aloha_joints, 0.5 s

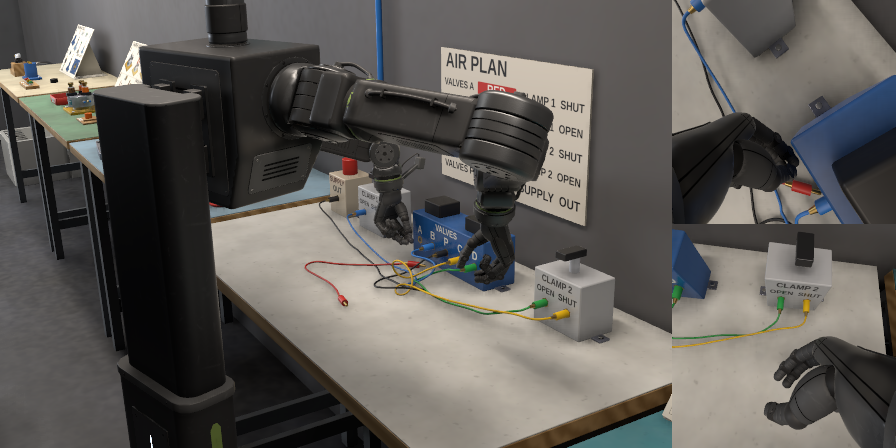R joints 66 93 -95 134 71 -55 94, 314 -280 151, -27 61 -75, 62 -48 -62, 24, tips 13 21 105, 20 58 106, 6 58 105, -8 34 56, -18 33 50. L joints 64 28 -88 72 75 -68 129, 554 95 52, -5 -69 -72, -9 -72 69, 0, tips 13 -37 103, 20 -43 105, 6 -43 105, -8 -33 53, -18 -33 48. Torso joints 862. Base. Camera -730 -1135 688, 62 71 -32, 74 -67 -5
[1.121, 0.490, -1.537, 1.254, 1.313, -1.183, 2.252, 0.00, 0.013, -0.037, 0.103, 0.020, -0.043, 0.105, 0.006, -0.043, 0.105, -0.008, -0.033, 0.053, -0.018, -0.033, 0.048, 1.151, 1.622, -1.654, 2.347, 1.248, -0.954, 1.635, 0.30, 0.013, 0.021, 0.105, 0.020, 0.058, 0.106, 0.006, 0.058, 0.105, -0.008, 0.034, 0.056, -0.018, 0.033, 0.050, 0.862, 0.000, 0.000, 0.000]

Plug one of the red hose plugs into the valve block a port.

[1.231, 0.484, -1.726, 1.408, 1.175, -1.250, 2.242, 0.25, 0.013, -0.023, 0.104, 0.020, -0.055, 0.106, 0.006, -0.056, 0.106, -0.008, -0.034, 0.055, -0.018, -0.033, 0.049, 1.151, 1.620, -1.655, 2.346, 1.246, -0.954, 1.635, 0.30, 0.013, 0.021, 0.105, 0.020, 0.058, 0.106, 0.006, 0.058, 0.105, -0.008, 0.034, 0.056, -0.018, 0.033, 0.050, 0.863, 0.000, 0.000, 0.000]
